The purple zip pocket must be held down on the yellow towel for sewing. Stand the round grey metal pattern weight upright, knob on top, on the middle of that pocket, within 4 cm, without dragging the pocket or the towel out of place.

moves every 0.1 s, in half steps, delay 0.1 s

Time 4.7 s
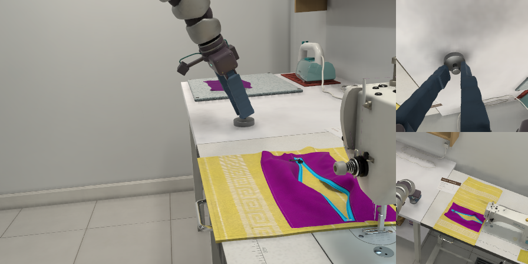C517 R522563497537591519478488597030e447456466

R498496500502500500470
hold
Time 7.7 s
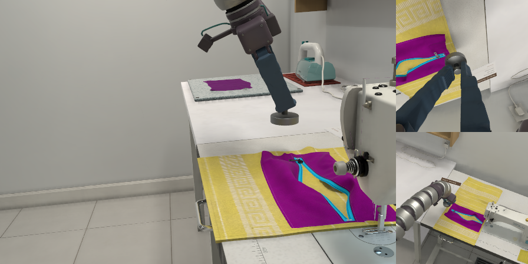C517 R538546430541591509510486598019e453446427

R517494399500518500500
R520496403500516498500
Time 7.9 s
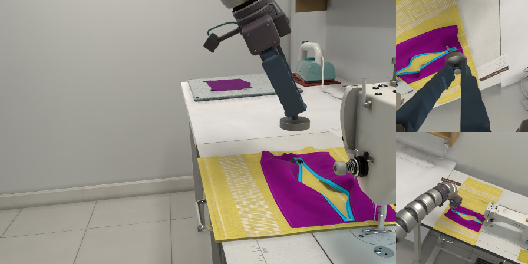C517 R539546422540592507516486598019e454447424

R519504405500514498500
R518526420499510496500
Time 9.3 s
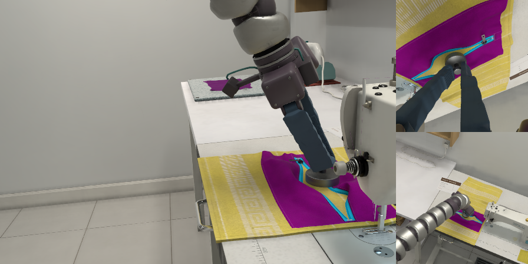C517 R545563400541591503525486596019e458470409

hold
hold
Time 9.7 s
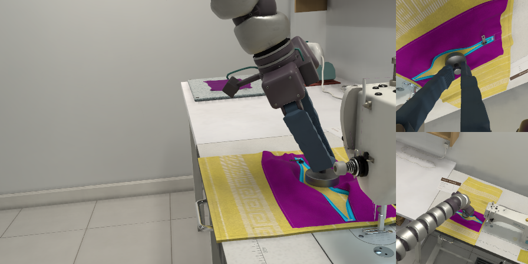C517 R545563400541591503525486596019e458470409

hold
R500496498500500500514
R500496498500500500511
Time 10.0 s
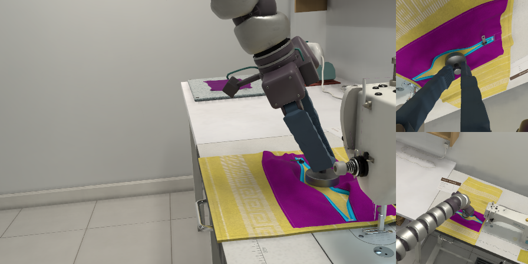C517 R545563400541591503525486596019e458471409

R498496500
hold
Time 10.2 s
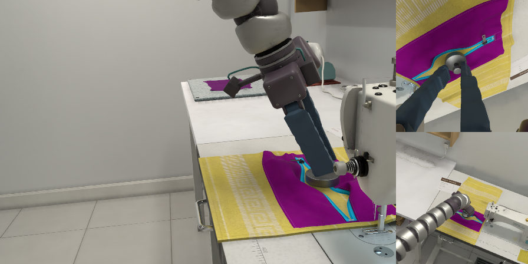C517 R545563400541591503525486596030e458471409

R496492501
R499480502
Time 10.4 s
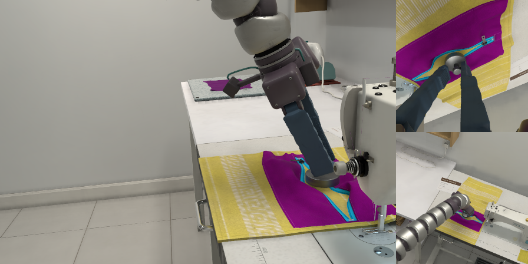C517 R545563400541591503525486596030e458471409

R497464505
R484444504500500500505
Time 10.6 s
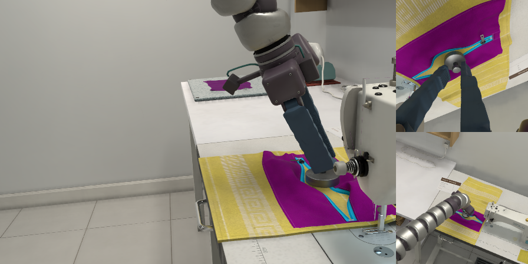C517 R545561401541591503525486596030e458469410

R469428499500500500517
R460416497e478410501
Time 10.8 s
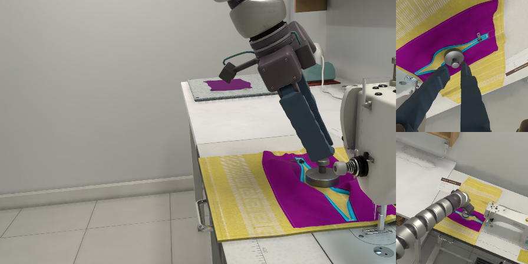C517 R542552401543590503524485596043e456456410

R452414495499500502515e473408498
R446420496499500504500e465412492
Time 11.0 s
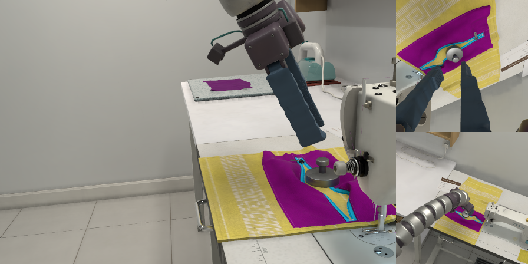C517 R537543401544590502524485596057e452444409

R447428492501500506503e467424483
R455448492
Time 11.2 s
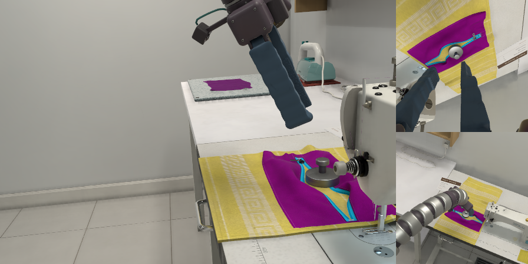C517 R533537401544590503524485596060e449439409

R470464495
R483482498499500504500
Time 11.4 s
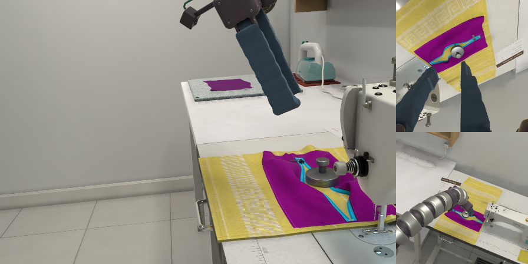C517 R529532400543590503525485596060e445430406

hold
hold
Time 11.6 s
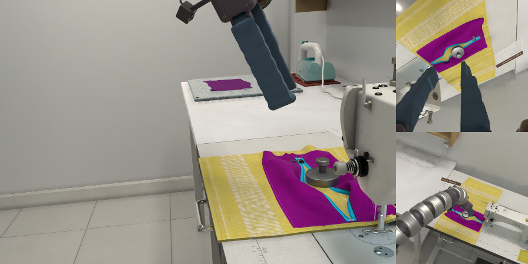C517 R528531400542591503525486596060e444429406

hold
hold
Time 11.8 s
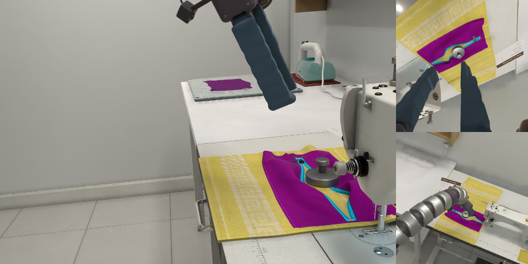C517 R528531400542591503525486596060e445429406

R496494499
hold
hold
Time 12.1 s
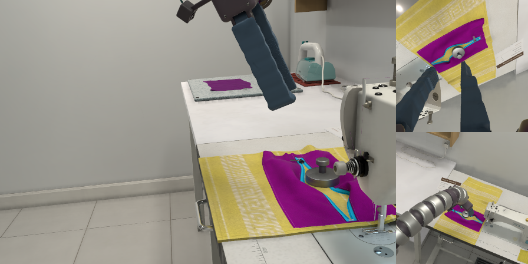C517 R528531400542591503525486596060e445429406

R496496501
hold
hold
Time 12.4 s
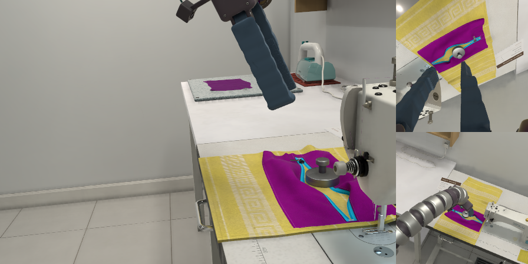C517 R528531400541591503525486596060e444429406

hold
hold
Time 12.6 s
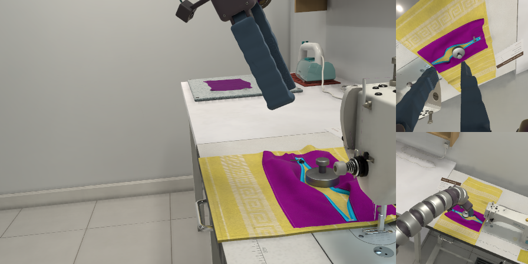C517 R528531400541591503525486596060e444429406

hold
hold
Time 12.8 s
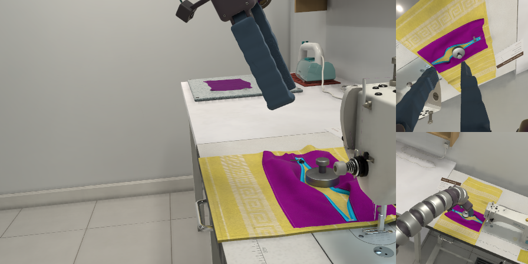C517 R528531400541591503525486596060e444429406

hold
hold
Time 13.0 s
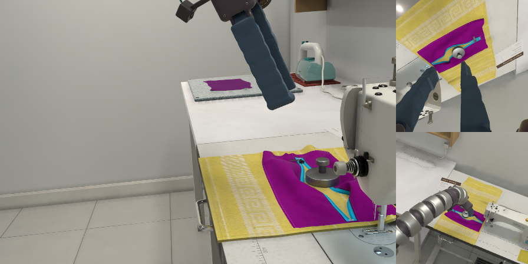C517 R528531400541591503525486596060e444429406

hold
hold
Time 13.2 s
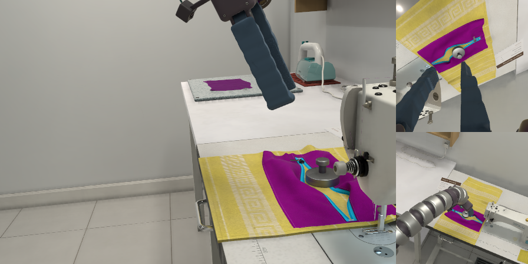C517 R528531400541591503525486596060e444429406

done
